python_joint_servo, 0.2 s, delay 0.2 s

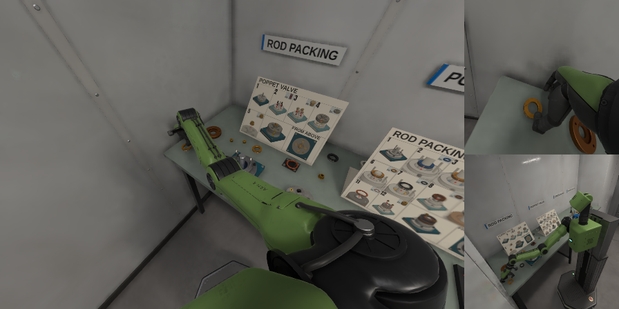R joints 54 -7 48 -65 -7, 742 -64 43, 0 0 -100, 98 20 0, 35, tips 15 12 112, 15 82 113, 6 43 74, -10 40 66. Torso joints 688. Base. Head -26 49. Camera 120 -34 591, 59 -29 -75, -44 -90 0
arm.servo_j([0.944, -0.127, 0.834, -1.138, -0.119])
arm.gripper.move(0.035)
arm.move_thumb(0.015, 0.012, 0.112)
arm.move_index(0.015, 0.082, 0.113)
arm.move_middle(0.006, 0.043, 0.074)
arm.move_ring(-0.010, 0.040, 0.066)
torso.move(0.688)
base.move(0.000, 0.000, 0.000)
head.move(-0.451, 0.849)

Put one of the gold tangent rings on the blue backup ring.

arm.servo_j([0.915, -0.129, 0.773, -1.050, -0.130])
arm.move_index(0.016, 0.082, 0.113)
